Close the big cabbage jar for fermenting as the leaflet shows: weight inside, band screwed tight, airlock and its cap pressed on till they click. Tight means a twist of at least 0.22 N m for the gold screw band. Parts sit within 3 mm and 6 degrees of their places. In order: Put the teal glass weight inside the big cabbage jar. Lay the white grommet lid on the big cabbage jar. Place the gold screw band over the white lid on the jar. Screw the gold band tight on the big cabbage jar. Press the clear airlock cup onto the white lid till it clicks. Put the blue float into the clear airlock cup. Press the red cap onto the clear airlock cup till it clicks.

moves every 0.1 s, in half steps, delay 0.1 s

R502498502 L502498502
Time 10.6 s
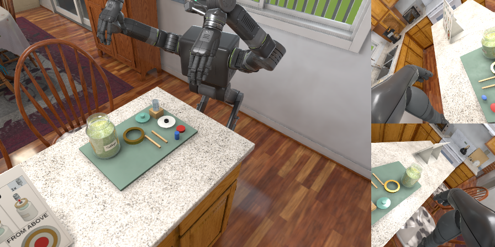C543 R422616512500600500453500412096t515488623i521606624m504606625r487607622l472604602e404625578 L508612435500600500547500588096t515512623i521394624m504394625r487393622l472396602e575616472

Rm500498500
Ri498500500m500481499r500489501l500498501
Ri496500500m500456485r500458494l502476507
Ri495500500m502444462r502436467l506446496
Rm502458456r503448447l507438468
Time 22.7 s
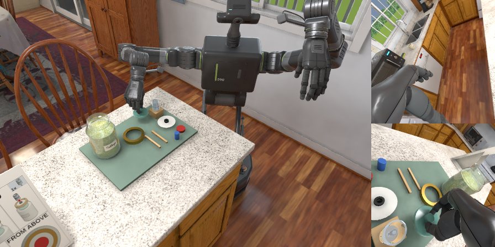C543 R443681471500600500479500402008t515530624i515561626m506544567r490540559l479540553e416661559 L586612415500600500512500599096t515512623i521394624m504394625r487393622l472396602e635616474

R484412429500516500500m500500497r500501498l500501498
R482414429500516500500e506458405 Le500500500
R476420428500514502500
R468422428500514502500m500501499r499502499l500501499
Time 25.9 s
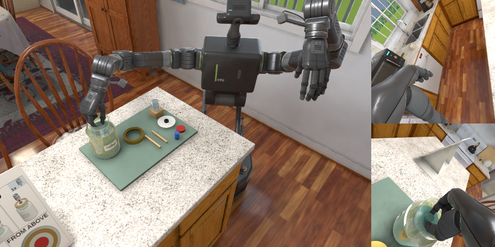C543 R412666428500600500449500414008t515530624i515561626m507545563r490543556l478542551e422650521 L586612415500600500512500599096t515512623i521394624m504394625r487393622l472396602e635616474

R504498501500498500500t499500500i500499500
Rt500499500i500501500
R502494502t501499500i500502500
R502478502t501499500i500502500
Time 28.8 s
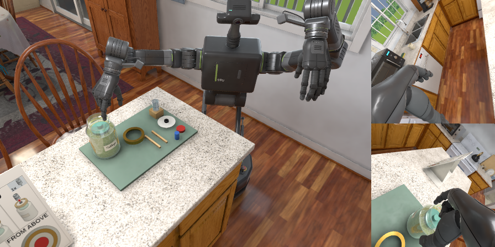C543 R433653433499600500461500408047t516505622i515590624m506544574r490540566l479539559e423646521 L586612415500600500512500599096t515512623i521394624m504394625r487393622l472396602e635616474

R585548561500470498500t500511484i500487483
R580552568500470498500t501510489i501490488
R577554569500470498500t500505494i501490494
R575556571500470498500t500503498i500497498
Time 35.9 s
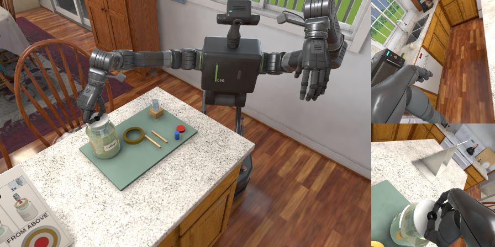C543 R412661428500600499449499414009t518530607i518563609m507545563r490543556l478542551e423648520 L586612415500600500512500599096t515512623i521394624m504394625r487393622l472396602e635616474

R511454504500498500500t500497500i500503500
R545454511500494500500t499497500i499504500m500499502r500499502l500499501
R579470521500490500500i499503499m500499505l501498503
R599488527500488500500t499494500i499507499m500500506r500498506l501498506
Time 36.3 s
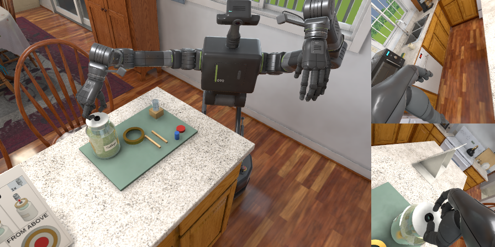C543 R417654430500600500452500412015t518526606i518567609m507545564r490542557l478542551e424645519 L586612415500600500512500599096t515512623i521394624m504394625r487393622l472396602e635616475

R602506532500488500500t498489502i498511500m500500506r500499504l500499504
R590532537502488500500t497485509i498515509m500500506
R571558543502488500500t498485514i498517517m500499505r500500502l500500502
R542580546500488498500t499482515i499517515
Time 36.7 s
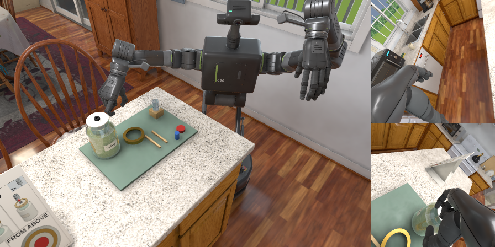C543 R436658436499600499459499409034t515514612i515581614m507544572r490541562l478540556e421649524 L586612415500600500512500599096t515512623i521394624m504394625r487393622l472396602e635616474

R517592544500488498500t502482510i500515508r500500502
R502594539500488498500t503484503i501514500r500500502l500500502
R497590532500490498500t500490499r500500502e487526561
R497580522500490498500t498494498r500500502
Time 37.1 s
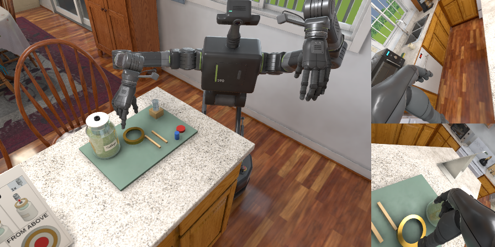C543 R439674444499600499466499406063t516494625i515601625m507543574r490541564l478540558e418655534 L586612415500600500512500599096t515512623i521394624m504394625r487393622l472396602e635616474

R501564513500492500500t498497499i500504499l501499501
R503540507r500499501
R502514500500498500500t500499500
R502498500
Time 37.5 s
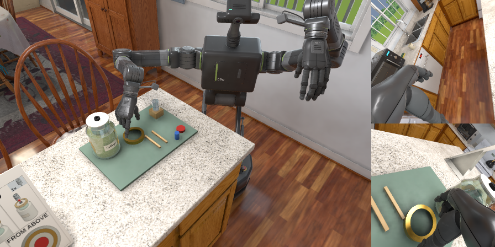C543 R439688447499600500471499404071t515488623i515605624m507543574r490540566l479539560e417659541 L586612415500600500512500599096t515512623i521394624m504394625r487393622l472396602e635616475

hold
hold
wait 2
Ri501500500m499500504
Ri504500500m498505523
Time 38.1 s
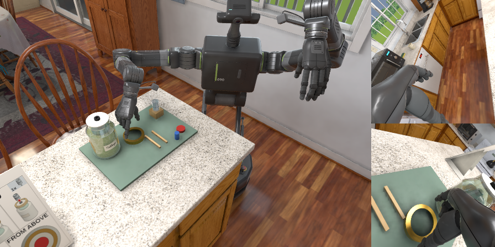C543 R439688447500600500471500404072t515488623i515606624m507543574r490540566l479539560e416659541 L586612415500600500512500599096t515512623i521394624m504394625r487393622l472396602e635616475

Ri507500500m498528544
Ri507500500m501552544
Rm503552528
Rm500538508
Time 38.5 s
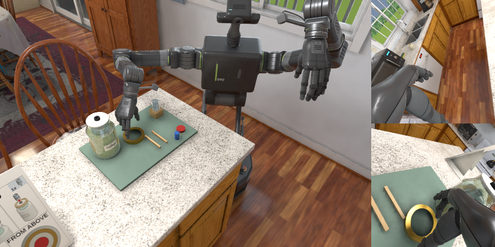C543 R439688447500600500471500404089t515488623i523605624m506579622r490540566l479539560e416659541 L586612415500600500512500599096t515512623i521394624m504394625r487393622l472396602e635616475

Rm500518500
hold
R502500502
R502512502m500501500
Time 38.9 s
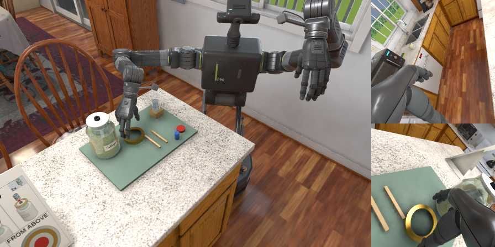C543 R439688446500600500471500404096t515488623i524605624m506605625r490540566l479539560e416659541 L586612415500600500512500599096t515512623i521394624m504394625r487393622l472396602e635616475

R502528502
R502538502
R502540502
R502534502
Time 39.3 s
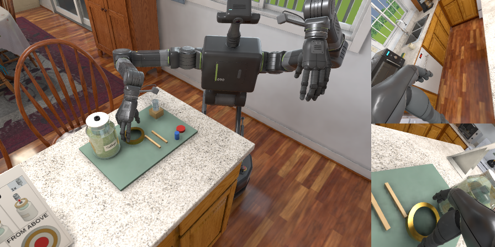C543 R438694447500600500471500404096t515488623i524605624m506606625r490540566l479539560e416660543 L586612415500600500512500599096t515512623i521394624m504394625r487393622l472396602e635616475

R504524503500498500500t500503501i500493502m500496501
R502512502500500500500t500508501i500490501m500491500
Rt500511501i500491501m500488500
Rt500506501i500495500m500496500
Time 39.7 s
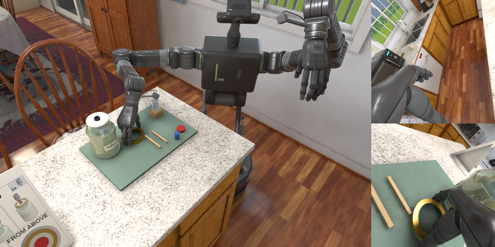C543 R439699447500600500472500404092t515492624i524598625m506600625r490540566l479539560e416661543 L586612415500600500512500599096t515512623i521394624m504394625r487393622l472396602e635616475

Rt500501500i500498500
Rt500509502i500494501m500497500r500500499l500500499
Rt501519503i499491502m500492500r500500497l500500497
Rt501525503i499487502m500489500l501500497
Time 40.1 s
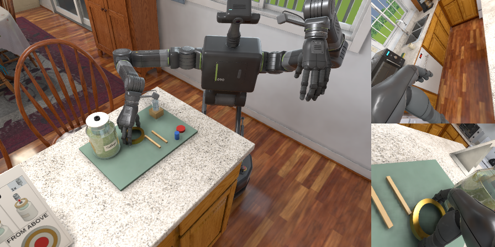C543 R438699447500600500471500404088t515494624i524597625m506598625r490540566l479539559e416661543 L586612415500600500512500599096t515512623i521394624m504394625r487393622l472396602e635616475

Rt501523502m500489500r500500497
Ri499486501r500500497l501501497
R504484501
R504462501r500500497
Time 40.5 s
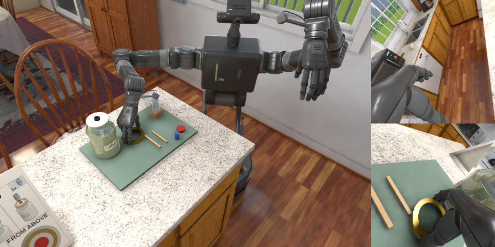C543 R438699447500600500471500404086t515496625i524597625m506597625r490540562l479539556e416660543 L586612415500600500512500599096t515512623i521394624m504394625r487393622l472396602e635616475

R502438500r500500497l500500498
R502418502
R504402503r500501497l500500498
R504392503
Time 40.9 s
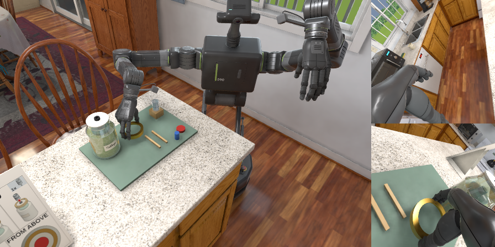C543 R439686447500600500471500404086t515496625i524597625m506597625r490540559l479540553e417658540 L586612415500600500512500599096t515512623i521394624m504394625r487393622l472396602e635616475

R498386500e505470464
R493386494r499501499l500501499e509464459
R479394483e513462456 Le502498502
R459408471 Le496506497
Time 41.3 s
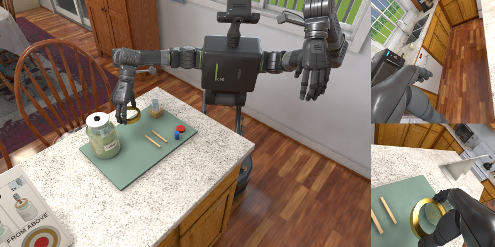C543 R437663446500600500472500404086t515496625i524597625m506597625r490541557l479540552e419651532 L586612415500600500512500599096t515512623i521394624m504394625r487393622l472396602e636615475

R439426459t500521502r500502499l500501499
R423446447
R420466444
R421480447
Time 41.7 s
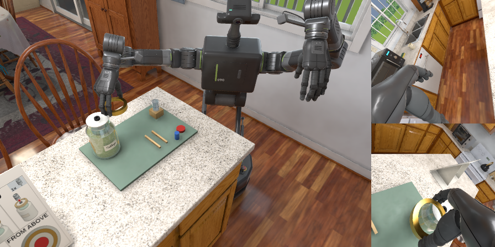C543 R424650436501600500472501404086t515495625i524597625m506597625r490543556l478541551e423646522 L586612415500600500512500599096t515512623i521394624m504394625r487393622l472396602e635616474

R439498459
R463520474
R482528488
hold
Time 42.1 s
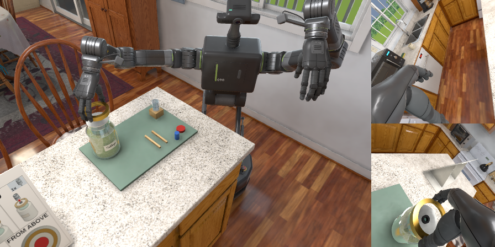C543 R413651428501600500472501404086t515495625i524597625m506597625r490543556l478542551e425645517 L586612415500600500512500599096t515512623i521394624m504394625r487393622l472396602e635616474

R500502502
hold
hold
hold
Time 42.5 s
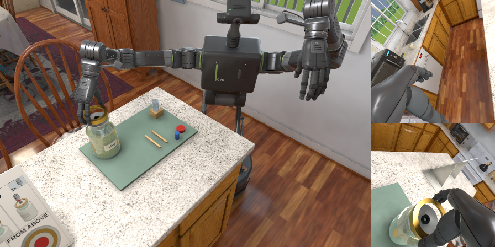C543 R412653428500600500471500404086t515495625i524597625m506597625r490543556l478542551e425646517 L586612415500600500512500599096t515512623i521394624m504394625r487393622l472396602e635616474

R506502501
R507504504
R505506503
R504506503
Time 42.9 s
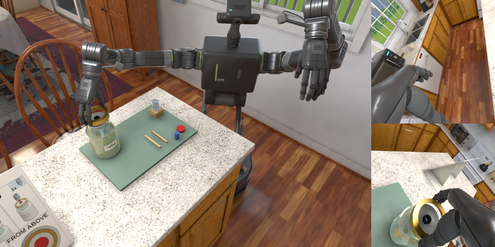C543 R413654428500600500472500404086t515495625i524597625m506597625r490543556l478542551e424646518 L586612415500600500512500599096t515512623i521394624m504394625r487393622l472396602e635616474

R504508501
R504506501
R502506502
R502506502
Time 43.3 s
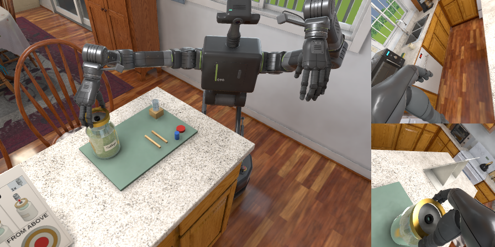C543 R413656428500600500471500404086t515495625i524597625m506597625r490543556l478542551e424647518 L586612415500600500512500599096t515512623i521394624m504394625r487393622l472396602e635616474

R502508502
R504508503
R504508503
R504506503
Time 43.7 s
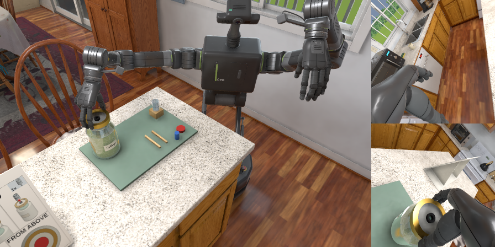C543 R413658428500600500471500404086t514495625i524597625m506597625r490543556l478542551e423649519 L586612415500600500512500599096t515512623i521394624m504394625r487393622l472396602e635616474

R502506500
R502506500
R502496502500500500500
hold
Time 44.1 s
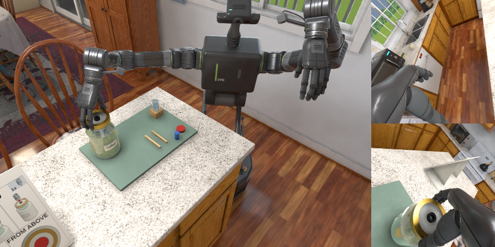C543 R413659428500600499471499404087t514495625i524597625m506597625r490543556l478542551e423649520 L586612415500600500512500599096t515512623i521394624m504394625r487393622l472396602e635616474

Rt502521502i498487502
hold
hold
R504498501
R504498501502506500500t502525502i498485501m501488500
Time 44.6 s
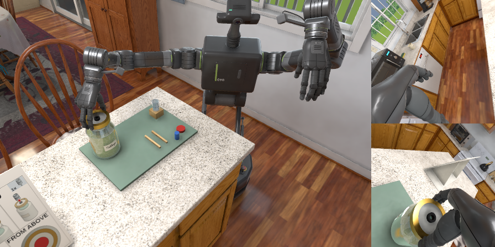C543 R413659428500600499472499404087t515495625i523597625m506597625r490543556l478542551e423649520 L586612415500600500512500599096t515512623i521394624m504394625r487393622l472396602e635616474

R504498501502538500500t502527501i498484501m501487500
R504500501502574500500t502528501
R504500503500592500500
R504500501500596500500
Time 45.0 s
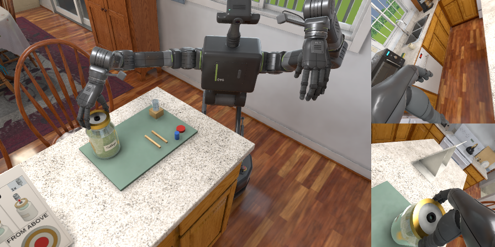C543 R413659428500600499435499424086t515496624i523597625m506597625r490543556l478542551e424647517 L586612415500600500512500599096t515512623i521394624m504394625r487393622l472396602e635616474

R502500500502598500500t501527501
R502498500502598500500
R504500501502598500500e551472433
R504500501500594498500e558456439
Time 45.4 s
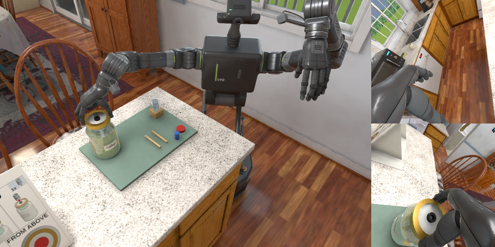C543 R413659428500600500402500483086t514495624i523596625m506597625r490543556l478542551e432643505 L586612415500600500512500599096t515512623i521394624m504394625r487393622l472396602e635616474

R502500500500592498500e568448439
R502500502502588500500e581444435
R502498502500562500500e565456454
R502498502498528500500
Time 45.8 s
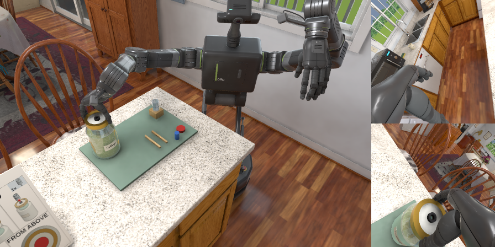C543 R413659428499600500406499535086t513496624i523597625m506597625r490543556l478542551e443634496 L586612415500600500512500599096t515512623i521394624m504394625r487393622l472396602e635616474

hold
Rt504527501i499484501
hold
Rt502517502i499490501m500492500
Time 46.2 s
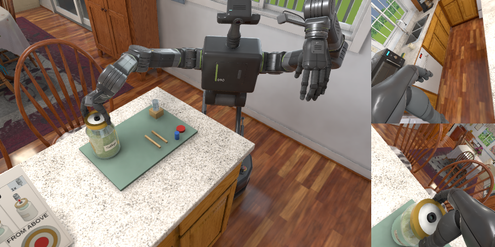C543 R413659428499600500409499541086t514496624i523596625m506597626r490543556l478542551e446632494 L586612415500600500512500599096t515512623i521394624m504394625r487393622l472396602e635616474

Rt500503500i500498500m500499500
R502498502500498498500t499499500i500501500m500501500
R502498502t499499500i500502500m500502500
Rt499499500i500502500m500502500
Rt500499500i500502500m500502500
R502494502500486500500t501495499i500507499m500507500r500499502l500499502
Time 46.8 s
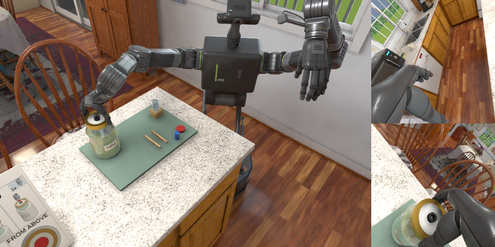C543 R413659428500600500408500540092t513493624i524599625m506599625r490543556l478542551e446632494 L586612415500600500512500599096t515512623i521394624m504394625r487393622l472396602e635616474

R502486502500448500500t501494499r500499504l500499503
R501480504500414500500t501496500r500497505l501497504
R501480504498394500500t501499500m501502500r500499506l501499505
R502484502498384500500
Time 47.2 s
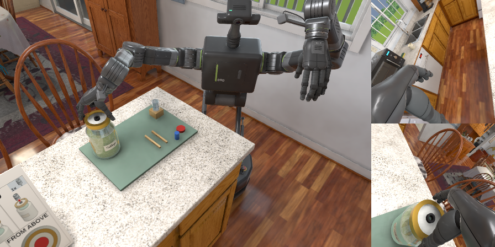C543 R413656428500600500401500489096t514487623i524606624m506606626r490540561l479539555e435632507 L586612415500600500512500599096t515512623i521394624m504394625r487393622l472396602e635616474

R502494502500382500500r500500504l500500503
R502504500500380500500
R502514500500382500500r500500502l500500502
R502518500498390500500t500503501i500493502m500497500
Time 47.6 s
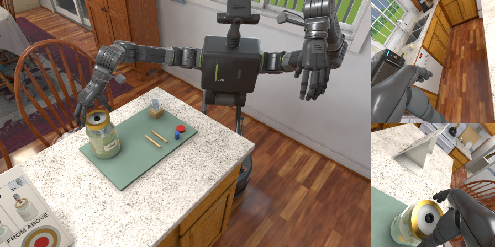C543 R413657428500600501442501419096t515488623i524606624m507606626r490540565l478539558e425639521 L586612415500600500512500599096t515512623i521394624m504394625r487393622l472396602e635616474

R500512502498426500500t500508502i500490502m500492500r500500501
R500502502498468500500t500512501m500488500
Rt500508501i500495500m500490500
R504496503498506498500t500499500i500502500m499500500
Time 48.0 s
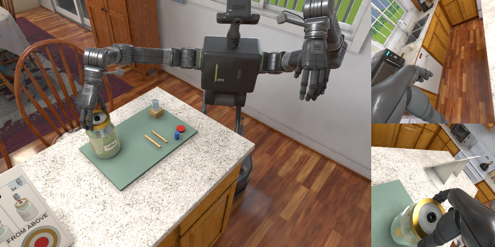C543 R412659428499600500471500404089t515494624i524598625m507598625r490540566l478539559e423642523 L586612415500600500512500599096t515512623i521394624m504394625r487393622l472396602e635616474

R504496503500538498500t500509502i500495501m500497500r500500499l501500499e504486499
R504498503500572500500t501521503i500490502m500492500r500500497l501500497
R504498501500592502500t502530502i499485502m500487500
R504498501500598502500m500487500r500500497
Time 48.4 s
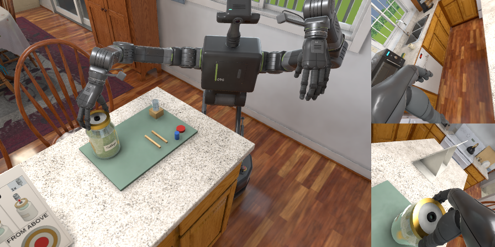C543 R413659429500600500435500424087t514496625i524598626m506598625r490540563l479539557e425639521 L586612415500600500512500599096t515512623i521394624m504394625r487393622l472396602e635616474

R502498498500596500500i499485501m500486499r500500497l500500498
R502498498500596500500l501501498
R502498500500596500500t503527501r500500497l501501498
R502498500502598502500i498487502m500488500r500500497l500501498
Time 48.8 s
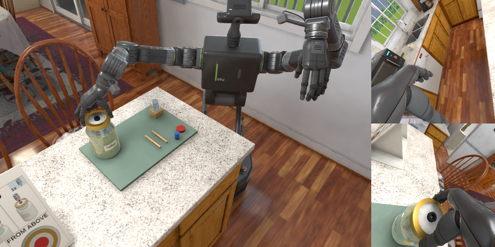C543 R413659429501600499402500482086t514496625i524597625m506597625r490540561l479540555e432634509 L586612415500600500512500599096t515512623i521394624m504394625r487393622l472396602e635616474

R502496500502598502500
R502496500500592500500t504528502r500501497l500500498
R502498502500558500500
Rm501487500l500501498
